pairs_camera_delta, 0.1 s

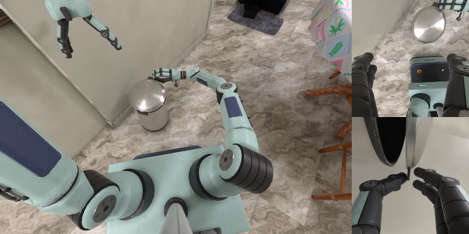R -143 -280 1013, -100 7 1, -4 -31 -95, 12, tips 0 -18 176, 15 16 178, -15 17 178. L -317 -263 547, 0 46 89, 98 -16 8, 152, tips 0 92 177, 15 -91 178, -15 -91 178. Camera 1166, 0 -46 -89

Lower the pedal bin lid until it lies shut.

R: position x=+0 y=+2 z=+8 rotation rx=-2.0 ry=-0.2 rz=+0.9 grip=-1 thumb thumb_x=+0 thumb_y=+1 thumb_z=+0 index index_x=+0 index_y=+0 index_z=+0 middle middle_x=+0 middle_y=+0 middle_z=+0 | L: position x=+0 y=+0 z=+0
